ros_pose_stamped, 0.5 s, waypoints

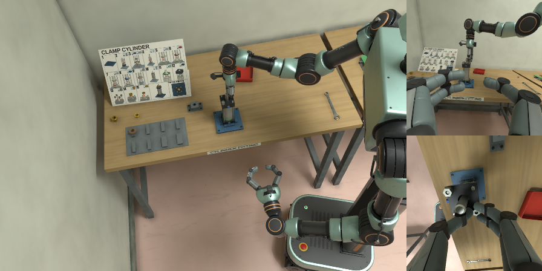R 604 -277 1044, 0 0 -100, 27 -96 0, 3, tips 0 -11 146, 12 7 146, -12 11 147. L 422 94 1080, 37 -92 11, -93 -37 0, 29, tips 0 24 129, 12 -23 131, -12 -23 131. Base. Camera 395 754 2317, 19 -52 -84, -97 -21 -9
right_pose: {position: {x: 0.6045, y: -0.2775, z: 1.0443}, orientation: {x: 0.991, y: 0.136, z: -0.002, w: 0.002}}
right_gripper: {position: 0.0029}
right_thumb: {thumb_x: 0.0000, thumb_y: -0.0107, thumb_z: 0.1458}
right_index: {index_x: 0.0115, index_y: 0.0073, index_z: 0.1459}
right_middle: {middle_x: -0.0115, middle_y: 0.0115, middle_z: 0.1466}
left_pose: {position: {x: 0.4221, y: 0.0944, z: 1.0803}, orientation: {x: 0.554, y: -0.375, z: 0.615, w: 0.418}}
left_gripper: {position: 0.0293}
left_thumb: {thumb_x: 0.0000, thumb_y: 0.0235, thumb_z: 0.1292}
left_index: {index_x: 0.0115, index_y: -0.0230, index_z: 0.1306}
left_middle: {middle_x: -0.0115, middle_y: -0.0227, middle_z: 0.1305}
base: {forward: 0.0000, left: 0.0000, turn_left: 0.000}

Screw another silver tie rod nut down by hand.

right_pose: {position: {x: 0.6045, y: -0.2774, z: 1.0444}, orientation: {x: 0.990, y: 0.138, z: -0.002, w: 0.002}}
right_gripper: {position: 0.0124}
right_thumb: {thumb_x: 0.0000, thumb_y: -0.0153, thumb_z: 0.1458}
right_index: {index_x: 0.0115, index_y: 0.0132, index_z: 0.1468}
right_middle: {middle_x: -0.0115, middle_y: 0.0148, middle_z: 0.1465}
left_pose: {position: {x: 0.4218, y: 0.0943, z: 1.0805}, orientation: {x: 0.553, y: -0.375, z: 0.615, w: 0.418}}
left_gripper: {position: 0.0290}
left_thumb: {thumb_x: 0.0000, thumb_y: 0.0236, thumb_z: 0.1292}
left_index: {index_x: 0.0115, index_y: -0.0224, index_z: 0.1308}
left_middle: {middle_x: -0.0115, middle_y: -0.0226, middle_z: 0.1301}
base: {forward: -0.0001, left: 0.0000, turn_left: 0.000}
